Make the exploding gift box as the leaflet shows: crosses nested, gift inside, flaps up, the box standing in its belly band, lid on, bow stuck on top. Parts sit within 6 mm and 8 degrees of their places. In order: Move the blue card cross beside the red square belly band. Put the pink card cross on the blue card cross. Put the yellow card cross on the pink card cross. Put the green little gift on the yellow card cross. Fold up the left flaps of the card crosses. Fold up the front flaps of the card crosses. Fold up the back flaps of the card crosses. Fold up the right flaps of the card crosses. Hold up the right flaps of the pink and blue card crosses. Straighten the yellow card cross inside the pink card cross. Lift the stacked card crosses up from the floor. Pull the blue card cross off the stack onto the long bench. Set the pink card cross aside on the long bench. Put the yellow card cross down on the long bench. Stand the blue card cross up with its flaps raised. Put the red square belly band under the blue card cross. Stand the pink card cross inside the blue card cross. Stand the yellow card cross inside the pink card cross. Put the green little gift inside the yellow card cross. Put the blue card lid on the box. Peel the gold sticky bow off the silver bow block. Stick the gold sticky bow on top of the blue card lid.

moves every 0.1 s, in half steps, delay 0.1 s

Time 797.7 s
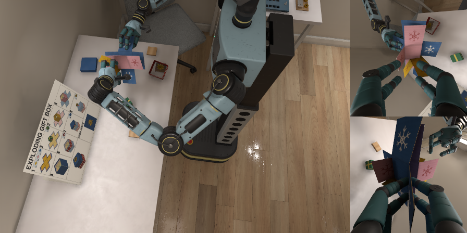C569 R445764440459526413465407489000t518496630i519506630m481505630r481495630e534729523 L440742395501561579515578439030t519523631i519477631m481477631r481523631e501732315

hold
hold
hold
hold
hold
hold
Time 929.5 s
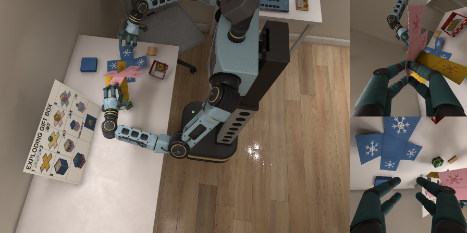C569 R440788460462575446552469421030t519477631i519523631m481523631r481477631e532752521 L435775392498513599534594489000t519503629i519493631m481495630r481505630e510769321

R498464458483462506500e466500474
R497464460485462506500
R497464460483462506500
R496464458483462506500
R496464458483462506500
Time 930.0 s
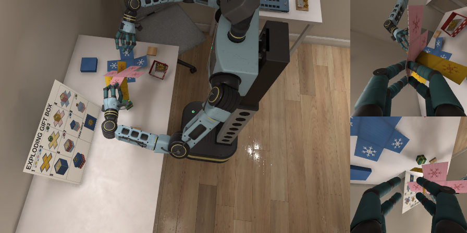C569 R440781451476566429573464442030t519477631i519523631m481523631r481477631e525752515 L435775392498513599534594489000t519503629i519493631m481495630r481505630e510768321

R495468462485466506500
R495470466487470506500
R498478474491478505500
R499482480495484505500 L504498499
R502490488496492503500
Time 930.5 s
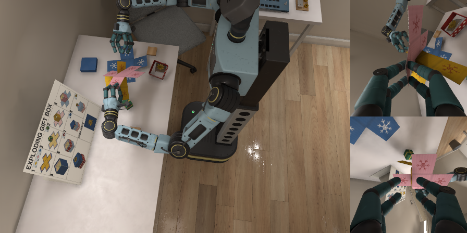C569 R439775443492558419585462465030t519477631i519523631m481523631r481477631e518752507 L435775392498513599534594489000t519503629i519493631m481495630r481505630e510768321

hold
hold
hold
hold
hold
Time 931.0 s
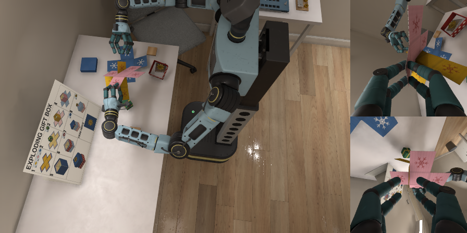C569 R439773441494556417587462468030t519477631i519523631m481523631r481477631e516751506 L435775392498513599534594489000t519503629i519493631m481495630r481505630e511768321

hold
hold
hold
hold
hold
hold
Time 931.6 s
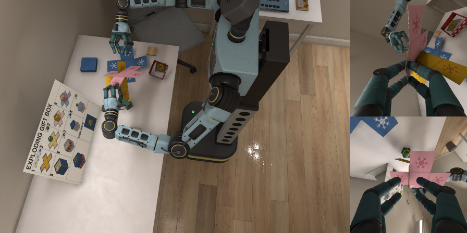C569 R439773441494556417587462468030t519477631i519523631m481523631r481477631e516751506 L435775392498513599534594489000t519503629i519493631m481495630r481505630e511768321

hold
hold
hold
hold
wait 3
R501504494
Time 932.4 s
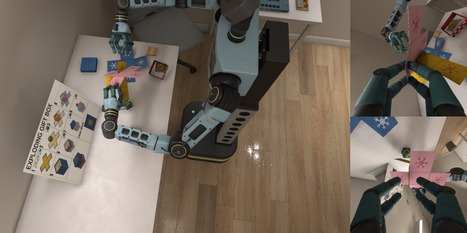C569 R439773441494556417587462468030t519477631i519523631m481523631r481477631e516751506 L435775392498513599534594489000t519503629i519493631m481495630r481505630e511768321

R502510484
R500520472
R501526462
R502528457
R502528455
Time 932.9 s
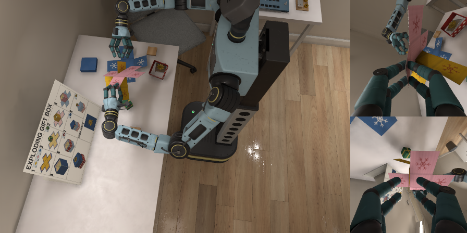C569 R438777437494556417587462468030t519477631i519523631m481523631r481477631e516753504 L435775392498513599534594489000t519503629i519493631m481495630r481505630e511768321

R501526460
R501522464
R500518472
R501512480
R500506488
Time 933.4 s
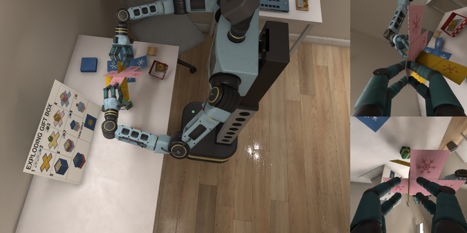C569 R438782429494556417587462468030t519477631i519523631m481523631r481477631e514755500 L435775392498513599534594489000t519503629i519493631m481495630r481505630e511768321

hold
hold
hold
hold
hold
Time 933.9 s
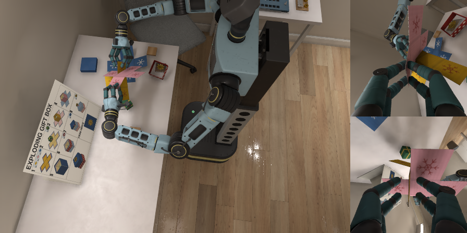C569 R438783428494556417587462468030t519477631i519523631m481523631r481477631e514756499 L435775392498513599534594489000t519503629i519493631m481495630r481505630e511768321

Rt499504500i500496500m500495500r500504500
hold
Ri500496500m500495500r500504500
Rt500504500i500496500m500495500r500504500
Ri500496500m500495500r500504500
Rt500504500i500496500m500495500r500504500
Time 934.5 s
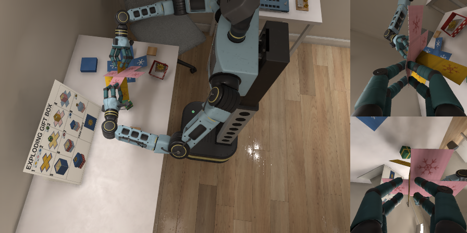C569 R438783428494556417587462468021t518481631i519519631m481518631r481481631e514756499 L435775392498513599534594489000t519503629i519493631m481495630r481505630e511768321

Rt500504500i500496500m500495500r500504500
Ri500496500m500495500r500504500
Rt500504500i500496500m500495500r500504500
Rt500504500i500496500m500495500r500504500
Ri500496500m500495500r500504500
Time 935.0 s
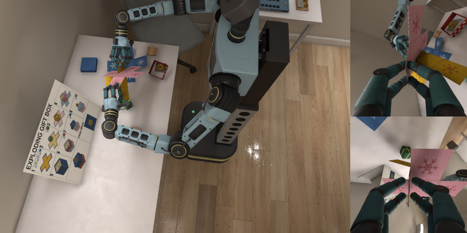C569 R438783428494556417587462468010t518487631i519513631m481510631r481487631e514756499 L435775392498513599534594489000t519503629i519493631m481495630r481505630e511768321

Rt500504500i500496500m500495500r500504500
Rt500504501i500496501m500499500r500499501
Ri500496500r500498500
Rt500504500i500495500
Rt500506496i500490495m500487494r500512495
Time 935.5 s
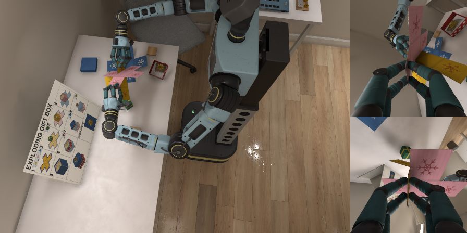C569 R438783428494556417587462468000t518492632i519508631m481507632r481489631e514756499 L435775392497513599534594489000t519503629i519493631m481495630r481505630e511768321

Rt500516490i500476485m500473484r500527486
Rt500524484i500466473m500464473r500536475
Rt500524484i500466473m500464472
Rt500523485i500467474
R504500501
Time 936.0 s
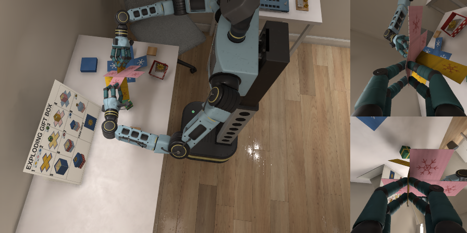C569 R438782428494556417587462468000t518495630i519505630m481504630r481494629e514756499 L435775392498513599534594489000t518503629i519493631m481495630r481505630e511768321

hold
Rm500465473
R500496502504498499500
R500492502508496497500
R496486501516492496500
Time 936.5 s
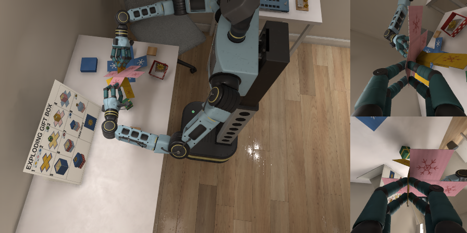C569 R438783428494556418587462468000t518495630i519505630m481504631r481494630e514755499 L435775392498513599534594489000t518503629i519493631m481495630r481505630e511768321

R494482501521490493500
R492480501525488493500
R492478501527488492500
R492476501527488492500
R494478501529488492500
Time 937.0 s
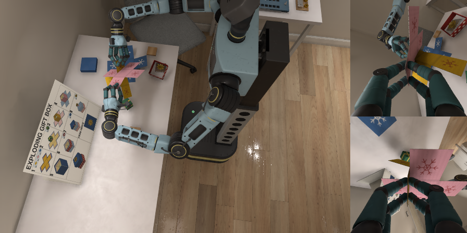C569 R436780428503567426588462469000t518495630i519505630m481504630r481494630e508749494 L435775392497513599534594489000t518503629i519493631m481495630r481505630e511768321

R492478501529488490500
R492478501527488492500
R494478501525488493500
R496482501523490493500
R498484502520492495500
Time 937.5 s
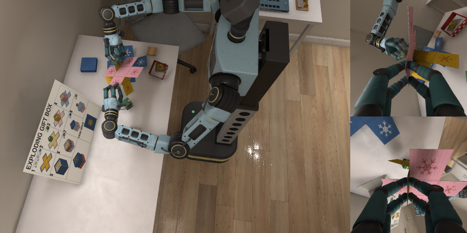C569 R434776428513579440588463471000t518494630i519505630m481504631r481494630e501738484 L435775392498513599534594489000t518503629i519493631m481495630r481505630e511768321

R500488502514494496500
hold
Ri500467475m500466473r500534474
R505498503504500499500
hold
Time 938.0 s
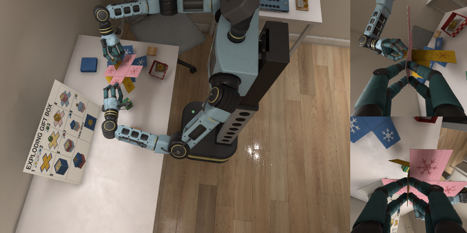C569 R434774428518584448588463471000t518494630i519505630m481504631r481494630e498732477 L435775392498513599534593489000t518503629i519493631m481495630r481505630e511769321

hold
hold
hold
hold
R505500505
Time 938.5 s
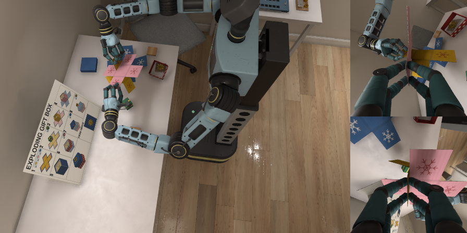C569 R434774428519584449588463470000t518494630i519505630m481504631r481494629e498732477 L435775392498513599534594489000t518503629i519493631m481495630r481505630e511769321

R505500509
R506500511
R506500513
R506500513 Lt501478485i499537470r499469479
R508500511
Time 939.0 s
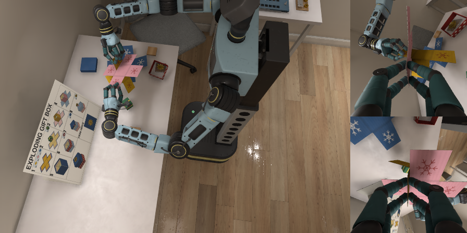C569 R434774429518584449588463471000t518494630i519505630m481504631r481494629e498732478 L435775392498513599534594489000t518503629i519493631m481495630r481506630e511769321

R508500511
R506500511
R506500511
R506500513
R506500513
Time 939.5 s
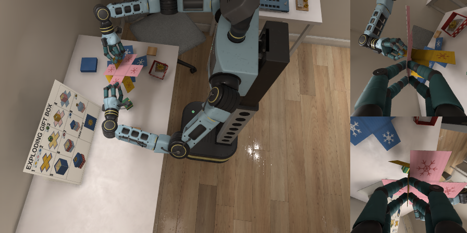C569 R434774430518584449588463471000t518495630i519505630m481504630r481494630e499733479 L435775393498513599534593489000t519503629i519493631m481495630r481506631e511769321

R506500513 Lm499533474r499468478
R506500513
R506500513t501522486m500465472
hold
R506500513
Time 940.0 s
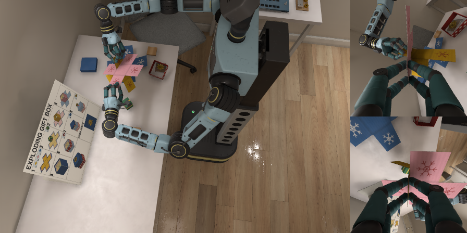C569 R435774431518584449588463471000t518495630i519506630m481504631r481494629e499733480 L435775393498513599534594489000t520503629i519493631m481496629r481506631e511769321

hold
R506500513 Lt499478485i499536471r499468477
hold
R504500514
R504500514
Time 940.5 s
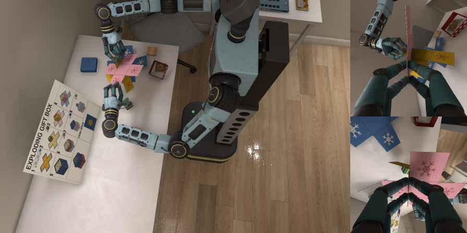C569 R435774431518584449588463470000t518495630i519506630m481504631r481494629e499734481 L435775393498513599534594489000t519503629i519493631m481496629r481506631e511769321

R504500514
R506500515
Lm500532475r500467476
hold
R504500514 Lt499479486i500535473r500465473
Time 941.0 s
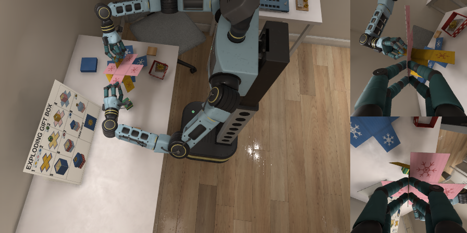C569 R435774432518584448588463471000t518495629i519506630m481504631r481494629e499734482 L435775393498513599534593489000t519503629i519493631m481496629r481506631e511769321

R504500514
Rt500521487i500466473
R506500513
hold
R506498513
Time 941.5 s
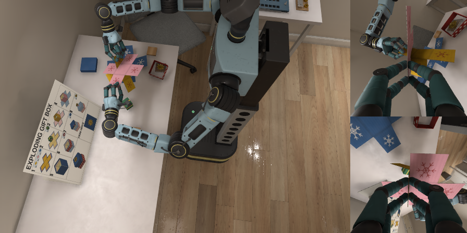C569 R435774432518584449588463470000t518495629i519506631m481504630r481494629e499734482 L435775393498513599534594489000t519504629i519493631m481495630r481506631e511769321

hold
R504500514
R504500514
hold
R504500514
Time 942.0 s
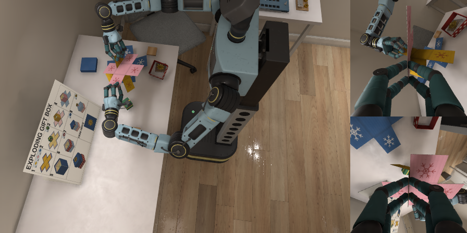C569 R436774433518584449588463471000t518495630i519506630m481505630r481494629e500734483 L435775393498513599534594489000t518503629i519493631m481495630r481506631e511769321

R506500513
hold
R504500516
hold
R504500514
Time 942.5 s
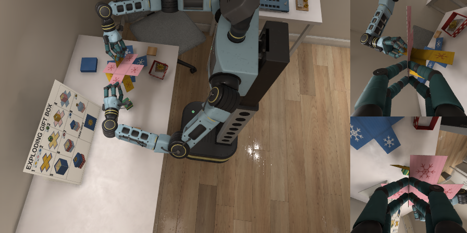C569 R436774433518584449588463471000t518495630i519506630m481505631r481494629e500735484 L435775393498513599533594489000t518504629i519493631m481495630r481506631e511769321

R504500514
hold
R506500513
R506500513
Rt500522486r500533476
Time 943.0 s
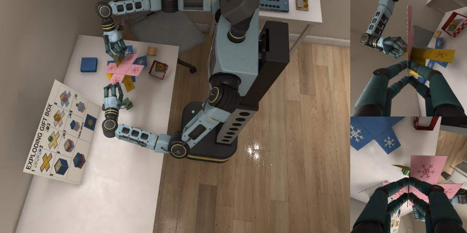C569 R436774434518584449588463470000t518495630i519506630m481504630r481494629e500735484 L435775393498513599533594489000t518504629i519493631m481495630r481506631e511769321

R504500514
R504498514
hold
R504500514
R504500514
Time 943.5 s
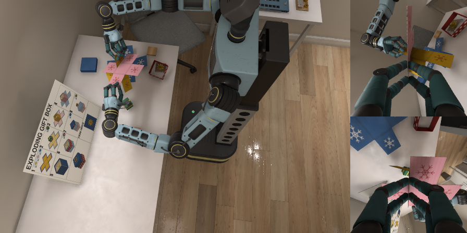C569 R436774434518584449588463471000t518496630i519506630m481504630r481494630e500735485 L435775393498513599534594489000t518504629i519493631m481495630r481505631e511769321

R504500514
hold
R504500514
R504500516
hold
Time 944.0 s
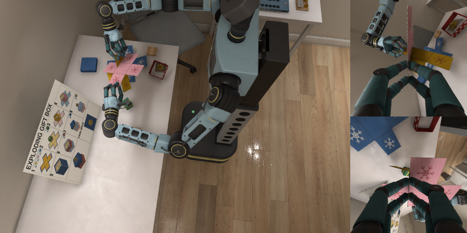C569 R436774435518584449588463471000t518495630i519506630m481504631r481494630e500735485 L435775393498513599534594489000t518504629i519493631m481495630r481506631e511769321

hold
hold
R504498514
hold
R504500516
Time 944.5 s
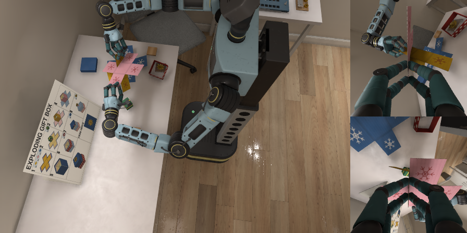C569 R436774435518584449588463471000t518496630i519506630m481504631r481494630e500735485 L435775393497513599534594489000t518504629i519493631m481495630r481506631e511769321

hold
hold
R504498514
hold
R504498514
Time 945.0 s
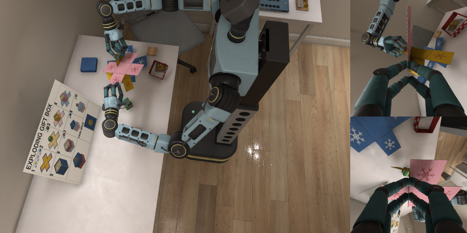C569 R437774436518584449588463471000t518496630i519506630m481504631r481494630e501735486 L435775393497513599534594489000t518504629i519493631m481495630r481506631e511769321

R504500516
hold
hold
hold
R504498514
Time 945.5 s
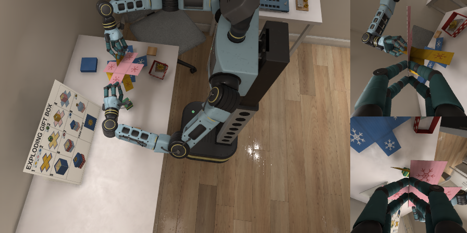C569 R437774436518584449588463471000t518496630i519506630m481505631r481494630e501735486 L435775393497513599534594489000t518504629i519493631m481495630r481505631e511769321

hold
R504498514
R504500514
hold
hold
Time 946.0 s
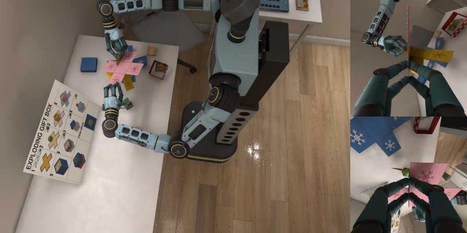C569 R437774437518584449588463471000t518496629i519506631m481505631r481495629e501735487 L435775393497513599534594489000t518504629i519493631m481495630r481505631e511769321

hold
hold
hold
hold
Lm500528478r500468474
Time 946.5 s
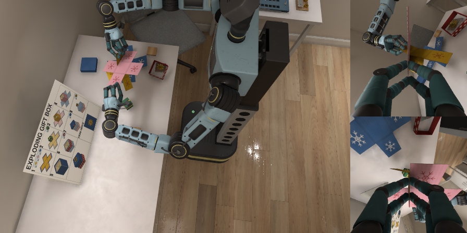C569 R437774437518584449588463471000t518496629i519506630m481506631r481495629e501736487 L435775392497513599534594489000t518503629i519493631m481499627r481504630e511769321

hold
hold
hold
hold
hold
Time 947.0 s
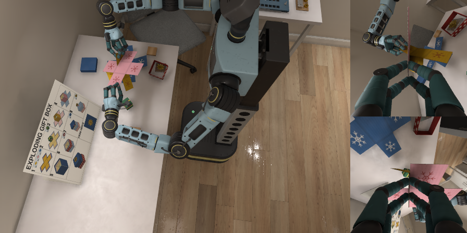C569 R437774437519584449588463470000t518496629i519506630m481505631r481495629e501735487 L435775392497513599533594489000t518503629i519494631m481498627r481504630e511769321

hold
hold
hold
hold
hold
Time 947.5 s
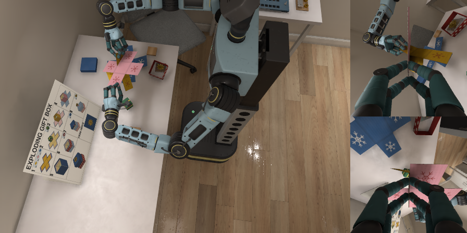C569 R437774437519584449588463470000t518496629i519506630m481505631r481495629e501735487 L435775392497513599533594489000t518503629i519494631m481498627r481504630e511769321

hold
L502498502500500500500
hold
hold
hold
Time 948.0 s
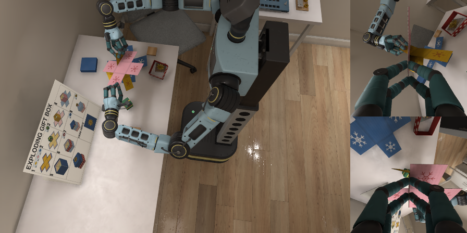C569 R437774438519584449588463470000t518496629i519506630m481505631r481495629e501735487 L435775393497513599533594489000t518503629i519494631m481498627r481504630e511769321

L502498502
hold
hold
hold
hold
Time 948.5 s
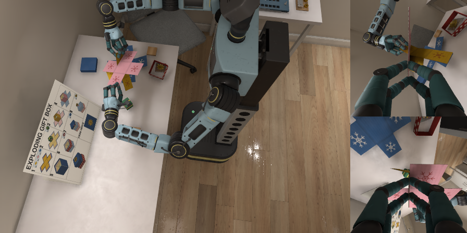C569 R437774438518584449588463470000t518496629i519506630m481505631r481495629e501735487 L435775393497513599533594489000t518503629i519494630m481498628r481504630e511769321

L504498499500500500500t500487493i500521488m500517490r500480488
Rt500521486r500532474 Lt500499499i500502499m500502499r500498499
Lt500502500i500498500m500498500r500502500
Lt500504500i500497500m500496500r500503500
Lt500509501i500491500m500490501r500509500
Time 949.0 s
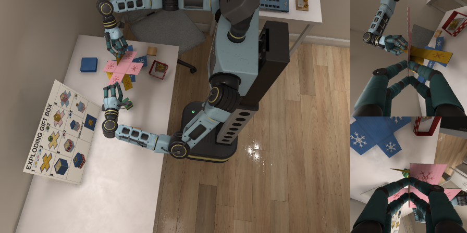C569 R437774438518584449588463470000t518496629i519506630m481505631r481495629e501735487 L435775393497513599533594489000t518505629i519492631m481497628r481507631e511769321

Lt500516501i500486499m500486502r500513500
Lt500512501i500489500m500487502
Li500494500m500491502
Lm500495501r500504500
Lm500497501
